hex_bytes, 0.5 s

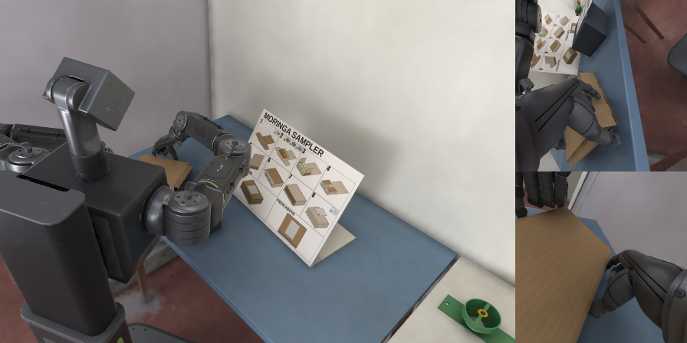R -298 881 1170, 0 100 0, -96 0 29, 48, tips 12 -2 104, 13 81 104, 5 37 63, -8 34 56, -18 33 50. L -392 883 1038, 10 94 32, -97 2 25, 48, tips 13 2 104, 14 -81 105, 5 -36 63, -8 -33 56, -18 -33 50. Base. Camera 1709, 2 62 79, 100 -4 0

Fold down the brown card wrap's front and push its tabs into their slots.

80080080080080080064880C7EF7F38008008008008008008008008008008008007D67FE87D800800800671800800800800800800800800800800800800800800800800800800
